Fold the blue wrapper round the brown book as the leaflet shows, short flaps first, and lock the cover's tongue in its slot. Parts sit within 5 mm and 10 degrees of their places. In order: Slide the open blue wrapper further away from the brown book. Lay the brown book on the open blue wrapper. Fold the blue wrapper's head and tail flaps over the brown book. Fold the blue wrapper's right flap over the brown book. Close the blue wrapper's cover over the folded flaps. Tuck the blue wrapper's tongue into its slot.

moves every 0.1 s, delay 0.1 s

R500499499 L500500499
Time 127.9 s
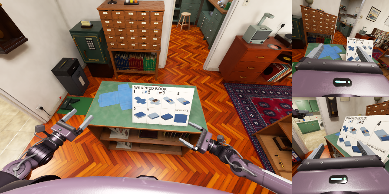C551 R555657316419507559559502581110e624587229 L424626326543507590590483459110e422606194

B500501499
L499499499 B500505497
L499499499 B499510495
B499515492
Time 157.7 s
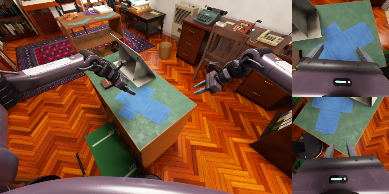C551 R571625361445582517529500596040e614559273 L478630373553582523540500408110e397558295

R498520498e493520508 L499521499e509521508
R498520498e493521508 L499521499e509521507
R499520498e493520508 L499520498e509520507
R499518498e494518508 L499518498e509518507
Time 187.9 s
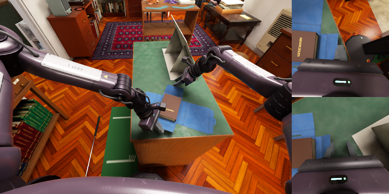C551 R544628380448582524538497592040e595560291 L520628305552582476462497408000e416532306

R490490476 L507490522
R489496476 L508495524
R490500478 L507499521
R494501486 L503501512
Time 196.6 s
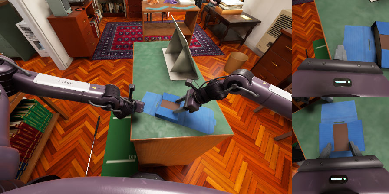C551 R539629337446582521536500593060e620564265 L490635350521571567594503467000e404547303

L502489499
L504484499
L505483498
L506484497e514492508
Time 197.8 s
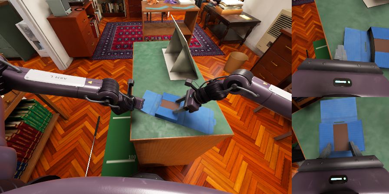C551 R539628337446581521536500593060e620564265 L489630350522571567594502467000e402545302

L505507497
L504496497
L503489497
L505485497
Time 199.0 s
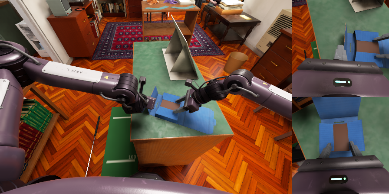C551 R539629337446581521536500593060e619564265 L505620344522571567594502467000e419543310

L517504493
L509503496
hold
L498501500
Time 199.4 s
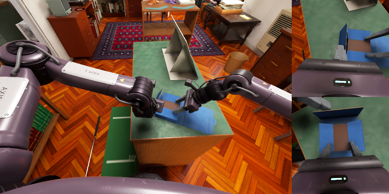C551 R539629337446581521536500593060e619564265 L512621341522571567594502467000e425544312

hold
hold
hold
hold
L499502501
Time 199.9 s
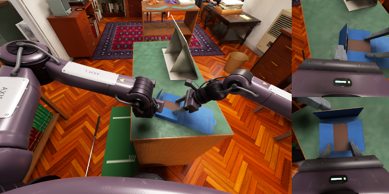C551 R539629337446581521536500593060e619564265 L511621341522571567594502467000e425544312

hold
hold
hold
L494512502
L490523503e504508501
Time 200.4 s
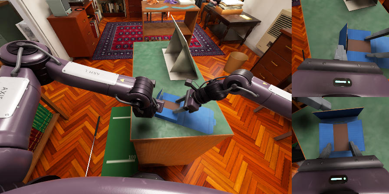C551 R539629337446581521536500593060e619564265 L512622342522571567594502467000e424545312

L488527504e503509500
L488525504e503509502
L491521503
L495515502
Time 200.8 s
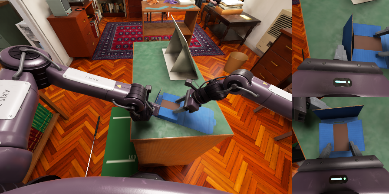C551 R539629337446581521536500593060e619564265 L507633343522571567594503467000e422548311

L499509500
L502503498
L503498498
L503494498
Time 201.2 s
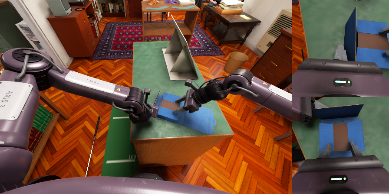C551 R539629337446582521536500593060e620564265 L507635343522571567594503467000e422549311

L504490498
L506490497
L507491493
L508493490
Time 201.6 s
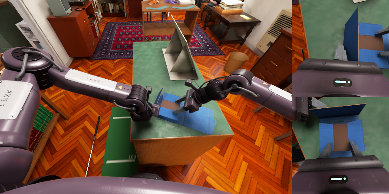C551 R539629337446582521536500593060e620564265 L509631343521571567594503467000e424548312

L510496488
L511498487
L504499491
L495499494500502500500
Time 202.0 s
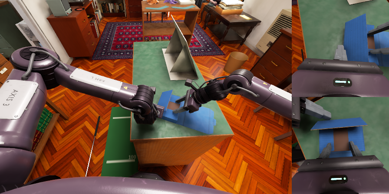C551 R539629337446581521535500594060e619564265 L513628338522571567594503467000e428549313

L493496493502508498500
L496494491503515496500
L501496489504518496500
L506500489504518496500e486488494
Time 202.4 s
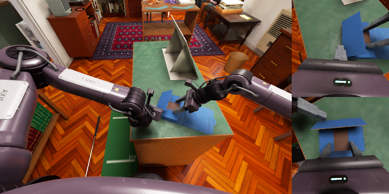C551 R539629337446581521535500594060e619564265 L511627335531568566590501456000e419546310

L509503490504518496500e494488496
L510504491504519496500e493499497
L510503492504519495500e488514496
L509504494504517495500e487522496
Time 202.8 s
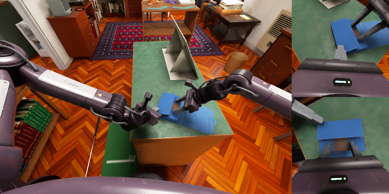C551 R539629337446581521535500594060e619564265 L516627331555561557572500431000e408544305

L506507496502511497500e498520500
R499505499500501499500e502501495 L502510498e505516503
R500500500500506498500 Le508510504
R501494500500511498460
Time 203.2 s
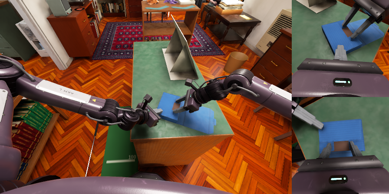C551 R539629337447582522537500593060e620565264 L519628330564556552563500422000e404550304

R506489499501515498460
R512489496501517498460
R515495494501517498500
R517500494501517498460
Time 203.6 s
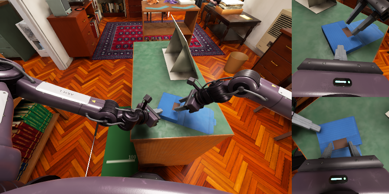C551 R543625336454583532555498584045e622563260 L519627330565556552563499422000e404550303

R518502493501517497470
R519503493501517497500 L497508499
R519503492501518498500
R518502492501518498500
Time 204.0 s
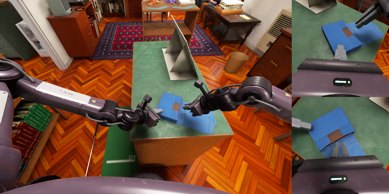C551 R552625333469584545577494563000e626561251 L519627330565556552563499422000e404550303

R518502492501517498500
R518503492501517498500
R519503492501517497500
R519502492500517497500
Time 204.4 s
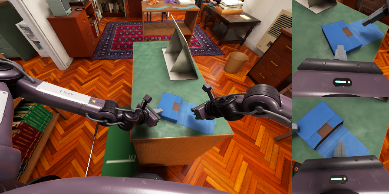C551 R561626330485583553591490540000e627560247 L519627330565556552563499422000e404550304

R519502491500518498500
R518502491501518498500
R518502491501517497500
R518502491501517497500
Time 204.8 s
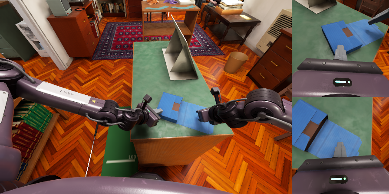C551 R571627326503583556598487514000e627560246 L519627330565556552563499422000e404550304

R517502491500517498500
R517502490500518498500
R517501490501518498500e500496500
R516501490500517498500
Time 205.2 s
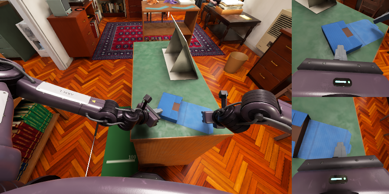C551 R580627322520582554598484487000e626561249 L519627330565556552563499422000e404550304

R513501492500514498500e500494502
R509502493500511499500e501485500
R507502494500510499500e502476503
R508503493500511498500e499473508
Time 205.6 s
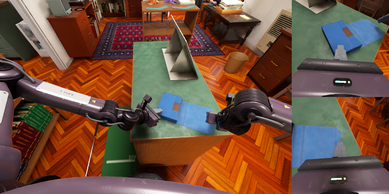C551 R586628319531581550594483470000e625558253 L519627330565556552563499422000e404550304

R512505491500513498500e497472508
R511509492500512498500e496478506
R504515495
R498516498500502499500
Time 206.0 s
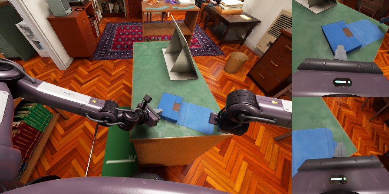C551 R592631316542579544586481453000e622546262 L519627330565556552563499422000e404550303

R497512498
R497506499
R497502499
hold
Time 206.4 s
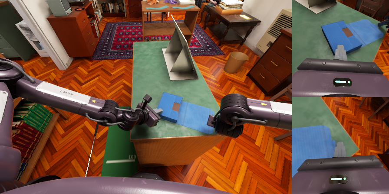C551 R592635316543579544586480452000e621547264 L519627330565556552563500422000e404550304

hold
R494503500
R491503500
R490502501499500501500
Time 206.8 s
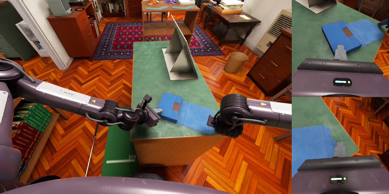C551 R592635316543579544585480452000e621547265 L519627330565556552563500422000e404550304

hold
R492501500
R493499500
R493498500
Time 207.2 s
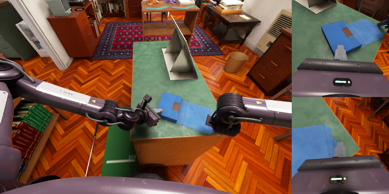C551 R591635317543579543585480452000e619547267 L519627330565556552563499422000e404550304

R493498500e505496490
R493498500e504493492
R493497500e504495493
R491498501
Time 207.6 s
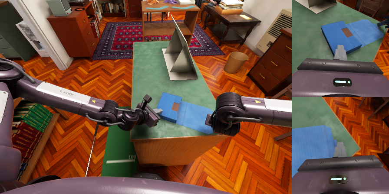C551 R590634317543579543585480452000e618545268 L519627330565556552563499422000e404550303

R490499501
R490500501
R490501501
R490504501
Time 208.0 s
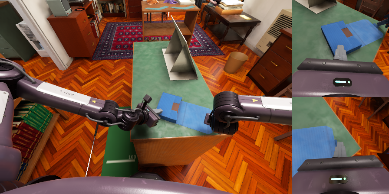C551 R588633318543579543585480452000e617544271 L519628330565556552563500422000e404550304

R491507501499499502500e508509489
R494501501501496505500
R497494500502494509522
R499493501499494511500
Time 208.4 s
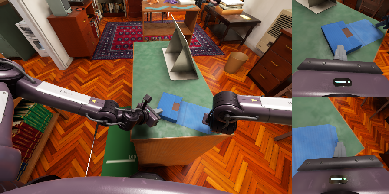C551 R587634318539581544587483454000e619545267 L520627330565556552563499422000e404550303

R499497503495495511500
R498498505493495511500
R497498505493496511500
R498499503496497507500
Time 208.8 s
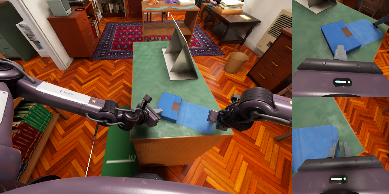C551 R587632320520589541593497463022e627547249 L519627330565556552563499422000e404550304

hold
hold
hold
hold
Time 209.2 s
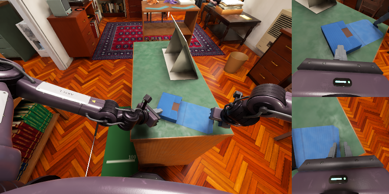C551 R587632320515591539593500464022e627547247 L519627330565556552563499422000e404550304

hold
R497501500
hold
hold
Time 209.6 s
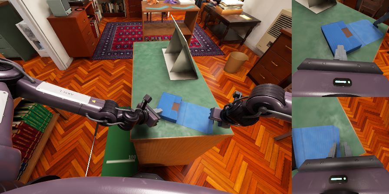C551 R587632320515591539593500464022e627547247 L519627330565556552563499422000e404550304

hold
R497505500
R496509501
R496508501
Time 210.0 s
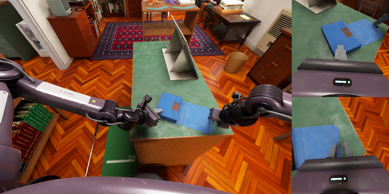C551 R586634321515591539593500464022e627547249 L519627330565556552563499422000e404550304

R497505500
R498503500
hold
hold
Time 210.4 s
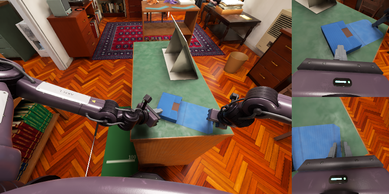C551 R586635321515591539593500464022e627548249 L519627330565556552563499422000e404550304

R498501499500500500478
hold
hold
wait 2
R499501500
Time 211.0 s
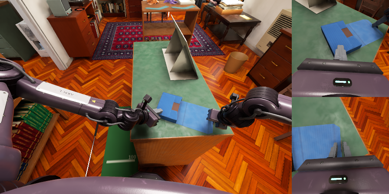C551 R586635321515591539593500464005e627548249 L519627330565556552563499422000e404550304

hold
hold
R497499500499500499500
R497491500497500493500
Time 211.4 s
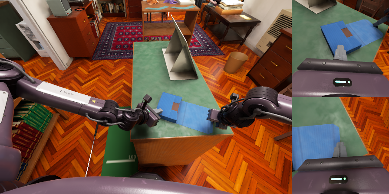C551 R586635321516591539593499464000e627548249 L519627330565556552563500422000e404550304

R495481501494500486500
R493474502493500483500e477472545
R490471503493499483500e466455545
R487470504493499483500e453442541
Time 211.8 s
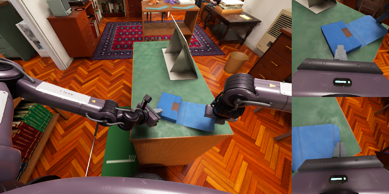C551 R584625321538588530590473466000e614534272 L519627330565556552563499422000e404550303

R486470504494500483500e442441534
R484470505494500482500e437448525
R482471506494500482500e433459518
R480473507494500483500e431469512
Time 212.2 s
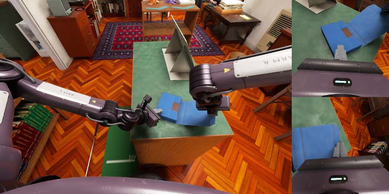C551 R578611323561577521579446470000e582510286 L520627330565556552563499422000e404550303

R480476507494499484516e435478506
R487486505497499490500e463490501
R495496502
hold
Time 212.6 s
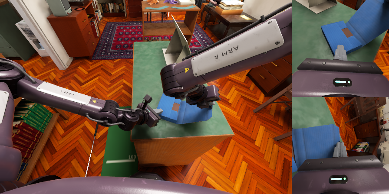C551 R574605325572567517569433473000e563505288 L520627330565556552563499422000e405550303

hold
hold
hold
hold
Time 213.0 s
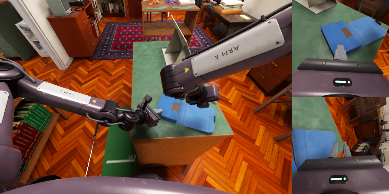C551 R573605326572568518570433473016e562504287 L520627330565556552563499422000e404550303

hold
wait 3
R500500500
hold
hold
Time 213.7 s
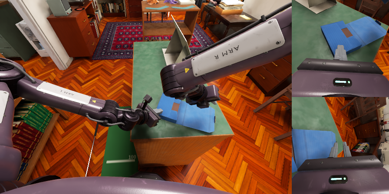C551 R573605326571568518570433473016e563504287 L520627330565556552563499422000e405550303

hold
R504504499501500505484e516493491
R510506498503500510500e528487483
R515507497506500514500e544489477
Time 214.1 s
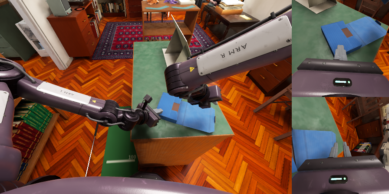C551 R576606325566572519574439472016e567501284 L520627330565556552563499422000e405550303

R516509497507500516500e557495473
R516509497507500517500e568506470
R515508498507500517500e576519465
R515509498506500517500e579532458
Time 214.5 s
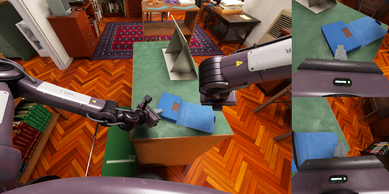C551 R584610325546584528587464466000e593503272 L520628330565556552563499422000e404550304

R515509498506500517500e576544451
R514511498507500517500e569554445
R512513498507500517500e558564442
R510516498507500516500e545570441
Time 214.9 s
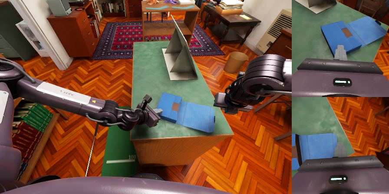C551 R590614324522590536593492464000e620524251 L519628330565556552563499422000e404550303

R507519499507500516500e532575441
R503521499506500517500e520571444
R502522500506500517500
R500522500507501517500
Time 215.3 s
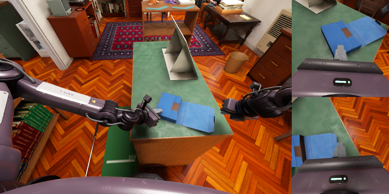C551 R593622324501590544592516465000e629545235 L519627330565556552563499422000e404550304

R497522500507501517500e497534459
R496523501507500517500e496518467
R496522501507500516500e496507478
R491513503504500510500e499500492
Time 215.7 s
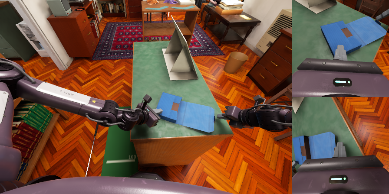C551 R592633324477581554583545468000e628558218 L519628330565556552563499422000e404550304

R486501505e502494505
R485482506e502493506
R486467504500500500500e501496499
R482463504
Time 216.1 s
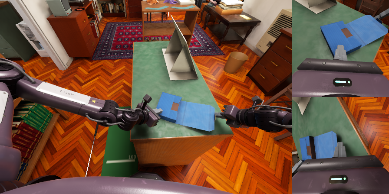C551 R587626326475579555582548468000e628556220 L519627330565556552563499422000e403550303

R478466506
R475468510
R471470511
R467474512
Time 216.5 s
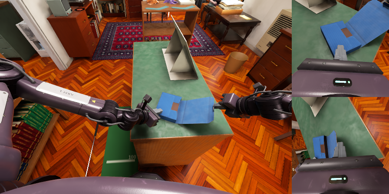C551 R579613330474579555582548468000e629553225 L519627330565556552563499422000e404550304

R465479513500500500540
R465485513500500499540
R465491512499500498540e495483531
R466500512499500499540e493484529
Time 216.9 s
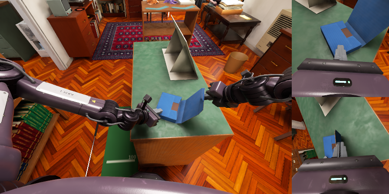C551 R564605335475580555582547468009e628546240 L519627330565556552563500422000e404550304

R469507512500500500540e492490525
R472513510500500500540e493495521
R475518508500500500540
R481522506501500500540
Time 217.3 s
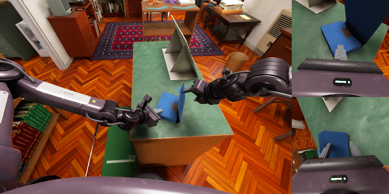C551 R551608340476580554582547468066e624538256 L519627330565556552563499422000e404550303

R487526504501500500526
R492528500500500500500
R495528498
R494525498500500499500
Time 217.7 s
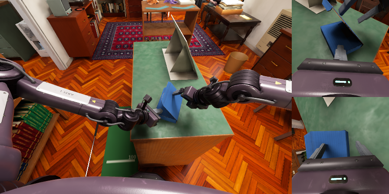C551 R546620341476580555582547468100e620541264 L519627330565556552563499422000e404550303

R490521499499499498500
R484511500
R481502501
R487499501
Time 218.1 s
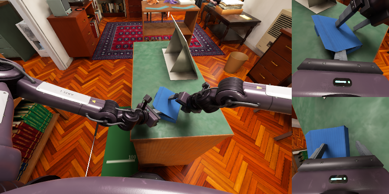C551 R541627341476581554583545468100e616543271 L519627330565556552563499422000e404550303

hold
R497502499500500500500 L497508498499500502500
R498502499
hold
